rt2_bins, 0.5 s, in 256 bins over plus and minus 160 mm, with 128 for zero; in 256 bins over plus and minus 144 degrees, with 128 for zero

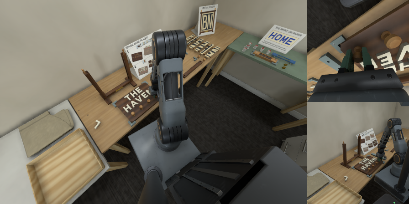R 383 -124 806, 0 0 -100, 15 99 0, 24. Base. Head -31 60. Camera -3 132 1497, 43 -26 -87, -52 -86 0

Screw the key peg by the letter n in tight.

0 128 128 128 128 128 128 148 128 128 128 128 128
